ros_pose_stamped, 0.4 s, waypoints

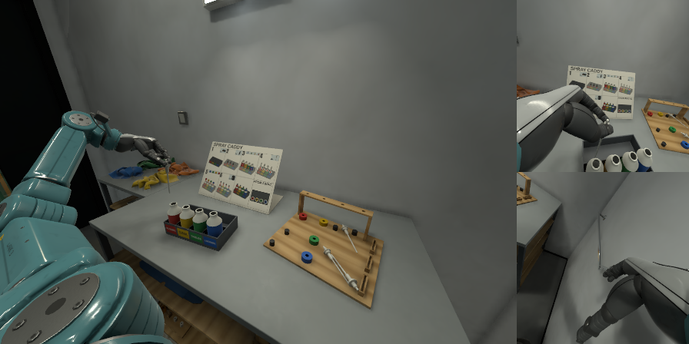R 333 -413 311, 0 0 -100, 100 0 0, 96, tips 15 -12 123, 21 106 124, 4 106 125. L 239 700 282, 50 -57 -65, -76 -65 -1, 0, tips 15 -38 124, 16 -58 125, 7 -45 63. Base. Head 55 21. Camera 178 76 453, 53 77 -35, 82 -57 0
right_pose: {position: {x: 0.3325, y: -0.4129, z: 0.3113}, orientation: {x: 0.707, y: 0.707, z: 0.000, w: 0.001}}
right_gripper: {position: 0.0960}
right_thumb: {thumb_x: 0.0150, thumb_y: -0.0120, thumb_z: 0.1231}
right_index: {index_x: 0.0212, index_y: 0.1057, index_z: 0.1242}
right_middle: {middle_x: 0.0040, middle_y: 0.1062, middle_z: 0.1253}
left_pose: {position: {x: 0.2390, y: 0.7003, z: 0.2821}, orientation: {x: 0.824, y: -0.381, z: 0.383, w: 0.170}}
left_gripper: {position: 0.0000}
left_thumb: {thumb_x: 0.0146, thumb_y: -0.0378, thumb_z: 0.1240}
left_index: {index_x: 0.0158, index_y: -0.0575, index_z: 0.1254}
left_middle: {middle_x: 0.0067, middle_y: -0.0452, middle_z: 0.0632}
base: {forward: 0.0000, left: 0.0000, turn_left: 0.000}
head: {pan: 0.965, tilt: 0.362}

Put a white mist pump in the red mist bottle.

right_pose: {position: {x: 0.3328, y: -0.4126, z: 0.3111}, orientation: {x: 0.707, y: 0.707, z: 0.000, w: 0.000}}
right_thumb: {thumb_x: 0.0150, thumb_y: -0.0119, thumb_z: 0.1231}
right_index: {index_x: 0.0212, index_y: 0.1056, index_z: 0.1243}
right_middle: {middle_x: 0.0040, middle_y: 0.1061, middle_z: 0.1253}
left_pose: {position: {x: 0.2356, y: 0.7048, z: 0.2553}, orientation: {x: 0.826, y: -0.379, z: 0.381, w: 0.170}}
left_thumb: {thumb_x: 0.0166, thumb_y: -0.0448, thumb_z: 0.1220}
left_index: {index_x: 0.0174, index_y: -0.0481, index_z: 0.1224}
base: {forward: -0.0001, left: 0.0003, turn_left: 0.000}
head: {pan: 0.963, tilt: 0.362}
